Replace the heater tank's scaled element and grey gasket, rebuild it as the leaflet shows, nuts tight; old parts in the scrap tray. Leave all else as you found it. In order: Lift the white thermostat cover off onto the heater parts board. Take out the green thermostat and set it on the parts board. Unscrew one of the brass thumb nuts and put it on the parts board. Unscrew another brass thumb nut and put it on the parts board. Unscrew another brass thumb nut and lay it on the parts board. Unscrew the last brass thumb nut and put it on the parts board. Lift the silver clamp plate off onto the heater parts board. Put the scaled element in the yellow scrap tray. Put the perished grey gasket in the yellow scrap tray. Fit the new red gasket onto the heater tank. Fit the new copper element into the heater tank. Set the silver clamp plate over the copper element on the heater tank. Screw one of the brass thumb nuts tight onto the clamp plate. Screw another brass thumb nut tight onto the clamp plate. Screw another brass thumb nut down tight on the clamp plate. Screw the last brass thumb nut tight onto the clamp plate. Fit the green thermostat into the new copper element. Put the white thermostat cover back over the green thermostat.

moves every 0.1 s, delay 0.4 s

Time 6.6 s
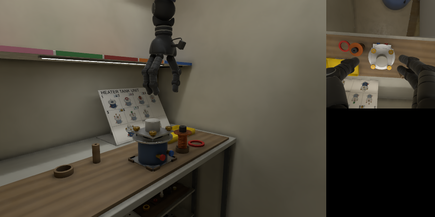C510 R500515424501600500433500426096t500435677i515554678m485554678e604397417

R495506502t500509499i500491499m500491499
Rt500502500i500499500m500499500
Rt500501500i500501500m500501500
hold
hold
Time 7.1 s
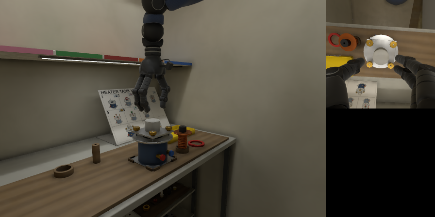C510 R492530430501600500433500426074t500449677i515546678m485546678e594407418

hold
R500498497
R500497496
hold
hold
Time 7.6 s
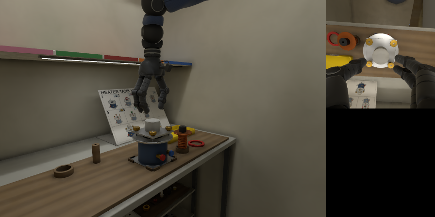C510 R491530430500600500433500426070t500453677i515545678m485545678e594408419

hold
R501505499
R501512498
R501519498
R501522499500501500500
R501522499
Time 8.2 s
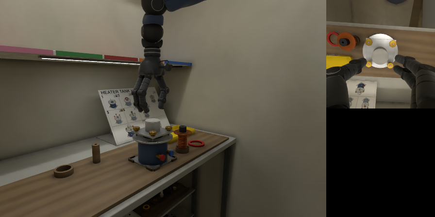C510 R491530429500600500433500426070t500453677i515545678m485545678e594408419

R500518498
R500513498e500520507
R500508498e500520507
R501504499e501514505
Re498506501
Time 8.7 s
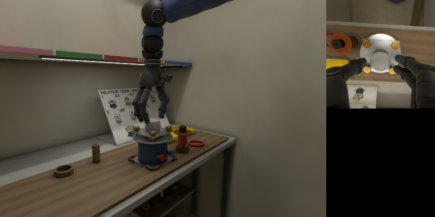C510 R492541430500600500432500426070t500453677i515545678m485545678e593414421

hold
hold
Rt500504500i500496500m500496500
Rt500505500i500495500m500495500
Rt500505500
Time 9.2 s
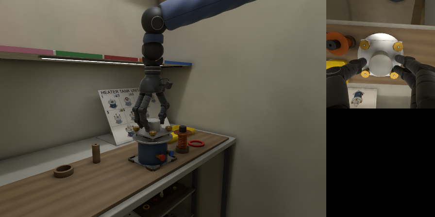C510 R492545430500600500432500427070t500453677i515545678m485545678e593420423

Rt500505500i500495500m500495500
Rt500505500i500495500m500495500
Rt500505500i500495500m500495500
Rt500501500i500495500m500495500
Rt500499500i500495500m500495500
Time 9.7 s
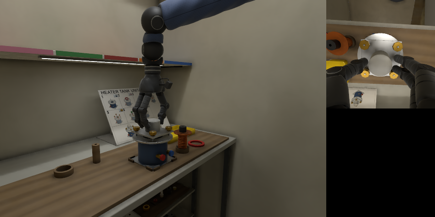C510 R492545430500600500432500426062t500457677i515542678m485542678e593420423

Ri500495500m500495500
Ri500495500m500501500
Rt500501500i500499500m500499500
Rt500510498i500495499m500494499
Rt500518496i500489497m500487497
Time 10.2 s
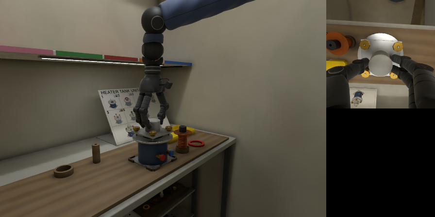C510 R492545430500600500432500426053t500460677i515535678m485536678e593420423

Rt500523493i500484495m500483495
Rt500522494
Rt500522494i500483495m500482495
R500496498
R500490498i500483496
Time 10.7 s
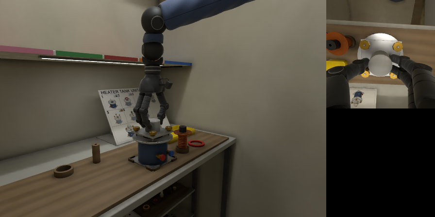C510 R492545430500600500432500426049t500462676i515532678m485534678e593420423

R500481498
R501470498
R499466496
R487470483e489487490
R476480468e475492486
R469491459e468498484
R466496456e465501483
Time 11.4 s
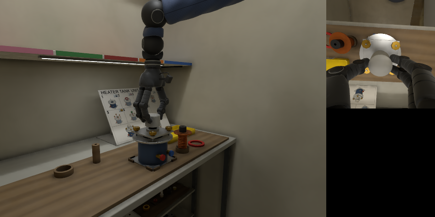C510 R492538429500600500432500426048t500462676i515532678m485534678e595416422

R467499455e465504483
R468498456e465505482
R468498456e466506481
R467498456e465506479
R467499455e465506477
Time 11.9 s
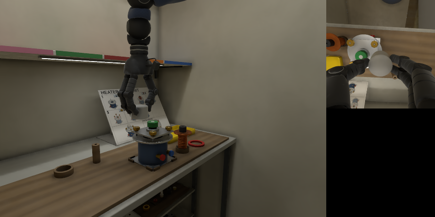C510 R479530414500600500432500426048t500462676i515532678m485534678e583411415

R467499457e466506476
R468500457e466507474
R468501457e466509473
R469508457e465513472
R471517461e467518474
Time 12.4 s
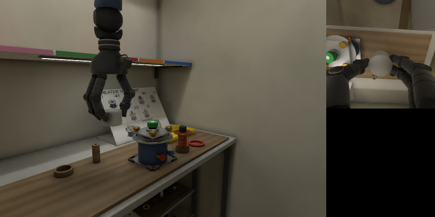C510 R461529390500600500432501427048t500462676i515532678m485534678e564413403

R475530467e470526479
R481540475e475530484
R487547482
R492550487
R495550491
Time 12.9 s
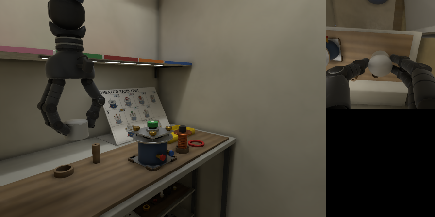C510 R443534368501600500432501426048t500462676i515532678m485534678e546417388

R497547495
R499540496e492529497
R500531498e495521498
R500520499
R501513499
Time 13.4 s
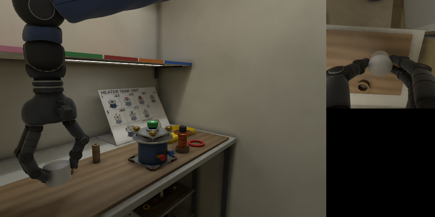C510 R436559360501600500432501427048t500462676i515532678m485534678e535435382

R501506498
hold
R500499499
hold
hold
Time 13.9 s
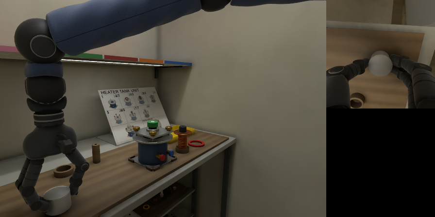C510 R435575359501600500432501426048t500462676i515532678m485534678e532445382

hold
hold
R501499500
hold
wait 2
Rt500511498i500491498m500491498
